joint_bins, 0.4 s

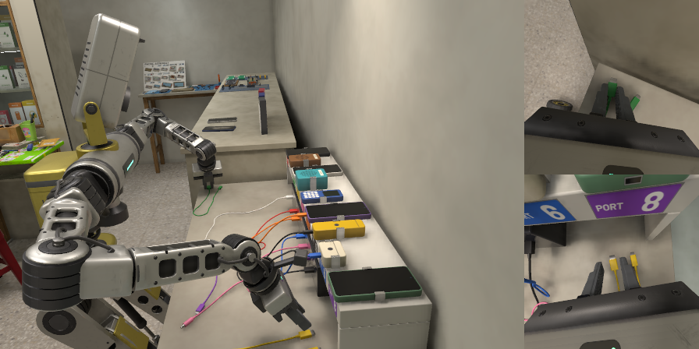R joints 112 78 -124 106 76 -46 28, 497 -384 53, 54 7 -84, 12 -99 0, 30. L joints 114 87 -134 131 60 -99 144, 278 438 17, -6 49 -87, 99 12 0, 15. Torso joints 326. Base. Camera 393 -988 610, 7 93 -37, 99 -10 -6

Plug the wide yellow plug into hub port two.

118 125 125 125 119 141 132 69 128 128 128 128 128 128 128 0 128 128 128 128
